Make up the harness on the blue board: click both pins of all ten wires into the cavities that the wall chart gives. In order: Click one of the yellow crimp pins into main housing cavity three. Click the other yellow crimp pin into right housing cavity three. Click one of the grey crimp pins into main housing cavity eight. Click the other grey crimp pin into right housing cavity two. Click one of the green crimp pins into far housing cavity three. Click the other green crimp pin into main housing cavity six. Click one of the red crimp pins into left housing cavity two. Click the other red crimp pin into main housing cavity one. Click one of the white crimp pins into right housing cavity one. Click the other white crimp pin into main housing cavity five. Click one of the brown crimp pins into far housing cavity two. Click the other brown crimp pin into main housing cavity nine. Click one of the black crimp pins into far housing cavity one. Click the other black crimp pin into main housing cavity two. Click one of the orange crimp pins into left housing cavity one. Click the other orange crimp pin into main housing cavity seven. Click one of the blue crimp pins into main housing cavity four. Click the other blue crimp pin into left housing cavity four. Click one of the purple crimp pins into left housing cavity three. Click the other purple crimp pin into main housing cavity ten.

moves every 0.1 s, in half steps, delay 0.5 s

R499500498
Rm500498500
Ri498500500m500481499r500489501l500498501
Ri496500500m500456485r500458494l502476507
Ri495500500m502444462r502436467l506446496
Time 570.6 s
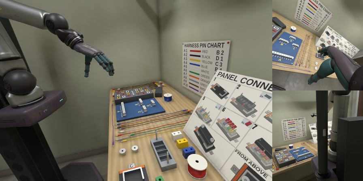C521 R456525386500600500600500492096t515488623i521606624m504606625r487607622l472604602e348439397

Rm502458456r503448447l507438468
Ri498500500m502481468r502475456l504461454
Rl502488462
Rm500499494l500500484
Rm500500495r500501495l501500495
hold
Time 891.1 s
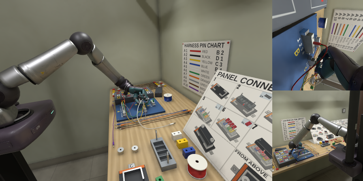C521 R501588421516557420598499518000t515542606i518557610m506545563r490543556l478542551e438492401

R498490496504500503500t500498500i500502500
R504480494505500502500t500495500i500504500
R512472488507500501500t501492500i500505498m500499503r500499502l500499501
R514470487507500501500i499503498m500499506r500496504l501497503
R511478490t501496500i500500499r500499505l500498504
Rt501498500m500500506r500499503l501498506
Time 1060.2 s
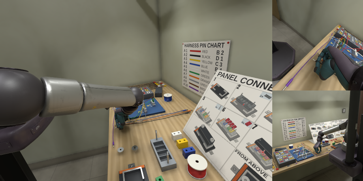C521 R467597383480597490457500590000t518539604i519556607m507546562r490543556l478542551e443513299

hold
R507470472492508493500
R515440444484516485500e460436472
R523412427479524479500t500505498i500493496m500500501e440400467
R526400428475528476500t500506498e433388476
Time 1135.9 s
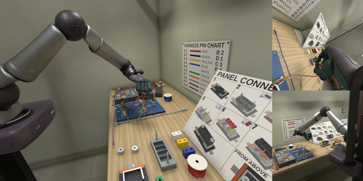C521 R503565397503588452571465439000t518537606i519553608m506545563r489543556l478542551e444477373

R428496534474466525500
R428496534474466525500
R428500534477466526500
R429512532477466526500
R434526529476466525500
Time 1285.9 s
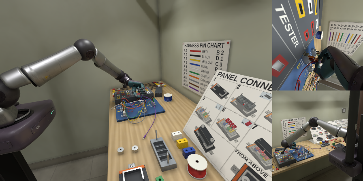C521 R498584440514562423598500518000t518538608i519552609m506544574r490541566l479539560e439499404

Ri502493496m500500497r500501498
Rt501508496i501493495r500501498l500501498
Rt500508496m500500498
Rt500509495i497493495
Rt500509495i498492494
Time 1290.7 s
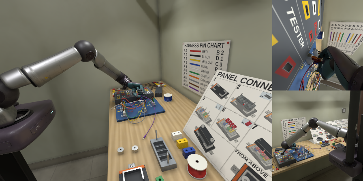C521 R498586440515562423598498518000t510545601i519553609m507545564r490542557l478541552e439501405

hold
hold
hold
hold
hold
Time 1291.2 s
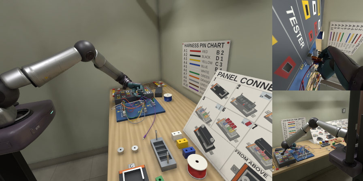C521 R498586440515562423598498518000t510545600i519553609m507545563r490543556l478541551e439501405

hold
hold
hold
hold
hold
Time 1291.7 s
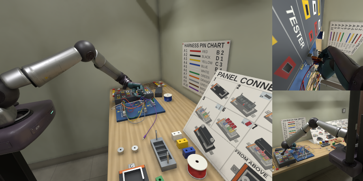C521 R498587440515562423598498518000t510546600i519553609m507545563r490543556l478541551e439501405

hold
hold
hold
hold
hold
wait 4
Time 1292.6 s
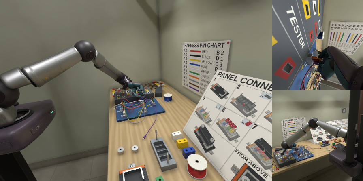C521 R498587440515562423598498518000t510546600i519553609m507545563r490543556l478541551e439501405

hold
R490520494t509509498i504482487
R491520495t509507499i504484488
R492522497t509506500i503485489
Rt509505501i503486491
R489522496t509504501i503487491
R487524495
R486524493t509503502i503488492
R485526492
R487526491
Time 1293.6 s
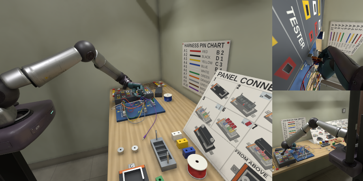C521 R498587440515562423598498518000t510546600i519553609m507545563r490543556l478541551e439501405

R489526492
R492526493
hold
R491526495
hold
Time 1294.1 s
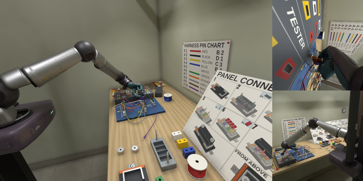C521 R498587441515562423598498518000t510546600i519553609m507545563r490543556l478541551e438501405

R488526494
hold
R488526493
hold
hold
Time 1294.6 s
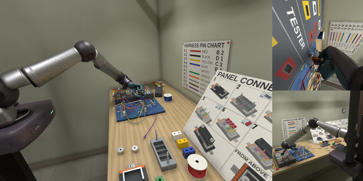C521 R498587441515563423598498518000t509546600i519553609m507545563r490543556l478541551e439501405

R490526494
R493526494
hold
R496526495
hold
R496526495
hold
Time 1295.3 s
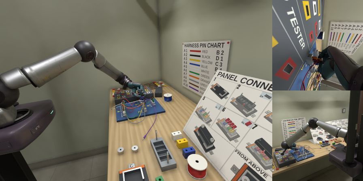C521 R498587441515563423598498518000t509546600i519553609m507545563r490543556l478541551e438501406

R492526497e507520501
R490526498e505520502
R488526499
R489526496
R490526494
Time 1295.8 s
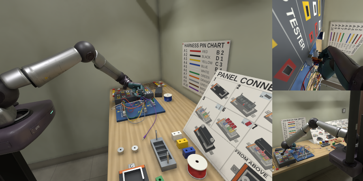C521 R498587441515562423598498518000t509546600i519552609m507545563r490543556l478541551e438501406

R491526491
R493526490
hold
R490526494
hold
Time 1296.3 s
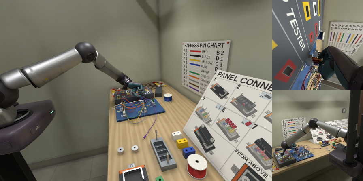C521 R498587441515562423598498518000t509546600i519552609m507545563r490543556l478541551e439502405

hold
hold
hold
hold
hold
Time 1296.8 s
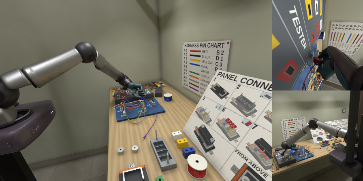C521 R498588440515562423598499518000t510545600i519552609m507545563r490543556l478541551e439502405

hold
R491506495
R491494495t506503501i502490493
R491492495t506500503i502494495m500500502r500499502l501500501
Rt504493504i500503498m500499504r501496504l501499504
R494496496t503489505i499508499m500499509r500498508l500499505
Rt504488505i498508499m499501507r500499507l500499504
Rt506489503i498508500m499500506r500500505
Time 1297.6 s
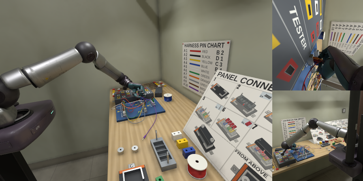C521 R498588440515562423598499518000t510545601i519552609m507545563r490543556l478541551e439502405

Rt503496500i499503500m500500504l500500502
Rm500500502
R497498499t500501499i500499500m500500501r500500501
R497496504t500501500l501499502
R495492509
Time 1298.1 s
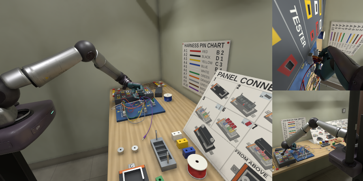C521 R497587440514562423598500518003t516534607i519560608m506544571r490540564l478540556e439501405

R494484516
R493472523
R493442528
R493416528501498502500
R495416504497492512500e497450475
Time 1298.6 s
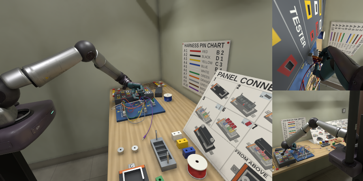C521 R497587441515562423598500518006t518532606i518562608m506544574r490540566l478540559e439501405

R498432477496484524500
R504454452494478534500
R504466443493472537500
R502476439494470538500
R500484436494470538500
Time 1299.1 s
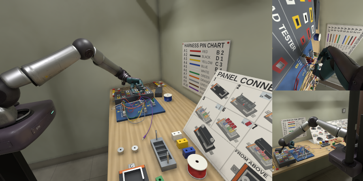C521 R496577446515562423598501519005t518532606i518562608m506544574r490540566l479539559e436498406

R500490436494470538500
R502496435496470537500e520470420
R502500435496470537500e521478419
R502502435497470537500
R501504437497468535500
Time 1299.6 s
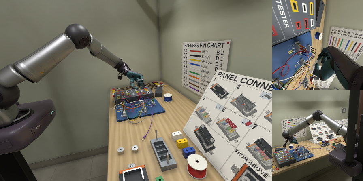C521 R497568437514561422590525535005t518532606i518562608m506544574r490540566l479539559e439485394

R501504437498468534500
R501504437499466536500
R501504437501466535500
R501504437501466535500
R502504439503466534500e516510422
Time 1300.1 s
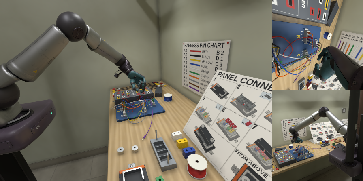C521 R498568423514562423571548552005t518532606i518562608m506544574r490540566l479539559e443478377

R500504440503466534500
R500506440503466534500
R500504440505466533500
R500504440505464533500
R503504441506464532500
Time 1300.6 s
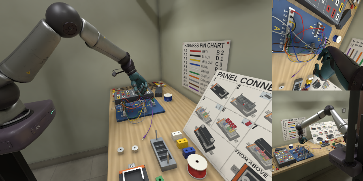C521 R498569411517565426542563565005t518532606i518562608m506544574r490540566l479539559e445476362

R501504442508464531500
R501504442510466531500e510536433
R499504443511466532500e511542435
R499504443511466532500
R500508445513466532500
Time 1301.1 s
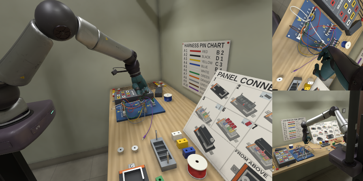C521 R499571399518571432509567573005t518532606i518562608m506544574r490540566l479539559e448479346

R501512446513466532500
R502516448515466531500
R500520449516466530500
R499526452517466532500
R499530456519468531500
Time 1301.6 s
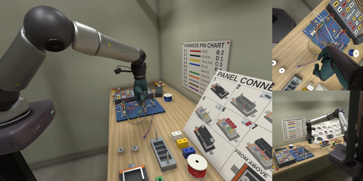C521 R499572388517580442475560576005t518532606i518562608m506544574r490540566l479539560e450485333

R499534461519468531500
R499538465521468530500
R498540468521468530500
R499542470523470529500e518576500
R499542470524472531500
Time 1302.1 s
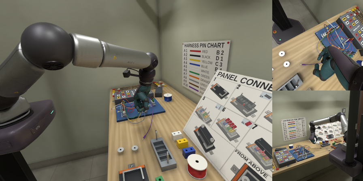C521 R499577378511589455445543572005t518532606i518562608m506544574r490540566l479539560e452495324

R501546469523474529500
R500548467521478525500
R500538476513486518500
R498522486506492508500
hold
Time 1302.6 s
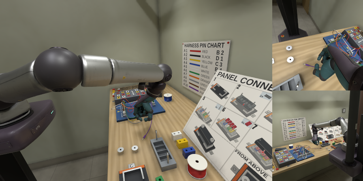C521 R499585372499596471423518561005t518532606i518562608m506544574r490540566l479539560e455508322

R497500499
R497498499500500500500
hold
R496506497
R491522491
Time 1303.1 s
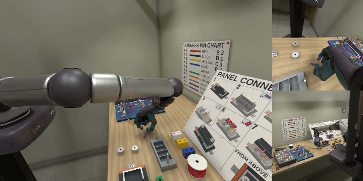C521 R499593367488597481415500552005t518532606i518562608m506544574r490540566l479539560e457520324

R490534487
R491538491
R496534495
R497528499
R497520499
R497514499
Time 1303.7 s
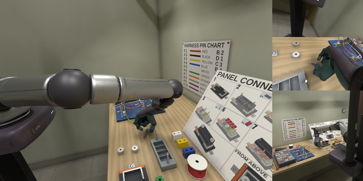C521 R498595366488597481415500552005t518532606i518562608m506544574r490540566l479539560e457521323

R497510499
hold
R498508501500498500500t499504500i500495500
hold
hold
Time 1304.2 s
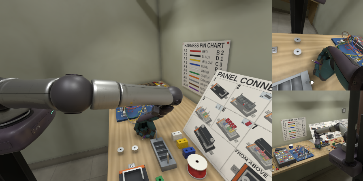C521 R498601366488597481415500552005t518533606i518562608m506544574r490540566l479539560e457524323

R497508499i500496501
hold
Rt500501501i501496501
R497508499t500497501i501496501
Rt500498501i500500501
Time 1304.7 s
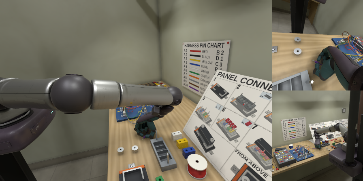C521 R498601366489598481414500552002t518535605i518559607m506544574r490540566l479539560e457524323

Rt500502499i500498499m500500499r500500499l500500499
Rm500500498r500501498l500500498
Rt500503499
Rt500503500m500500498r500501498
hold
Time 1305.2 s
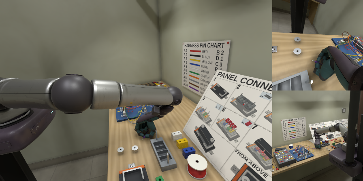C521 R498601366488598481414500551000t518536605i519554607m506544574r490540566l479539560e457524323

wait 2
R497500499
R497492499
R497484499
R496476500i500497499m500500499r500500499l500500499
R497466499t500503499i500496499
R497464499t501504498i501495498m500500498r500500498l500501498e497488493
R499472498t500505498m500500497r500500497
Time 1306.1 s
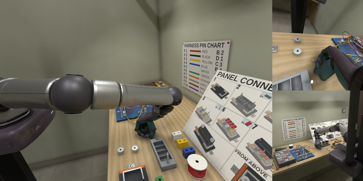C521 R498601366489598481414500551000t518537605i519555607m506544571r490541564l479539558e457524323

Rt500506497i501494497m500500497l501501498
Rt500507497i501493496m500500497r500500497l500501498
Rm500500497l500501498
Rt501508496i502492495r499501498l500501498
Rt501509496m500501498r499501498l500501498
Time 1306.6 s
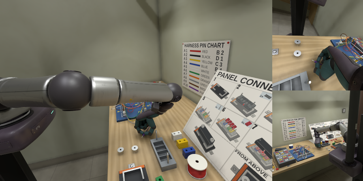C521 R498597366488597481414500551000t518537606i519554608m506544570r490541563l478539556e457521322

R496486502496506497500
R494462505489516492500m500501498r500501498l500500498
R493442508484526485500
R493434508480534481500
R494436507477538480500
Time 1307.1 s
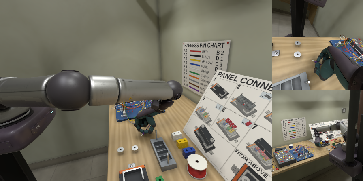C521 R498595365488597481414500551000t518538606i519554608m506544565r490541559l478541553e456521322

R494440507477538480500
R494442507476540478500
R493442508478540477500e473434486
R490444511480540476500
R486446513480540476500
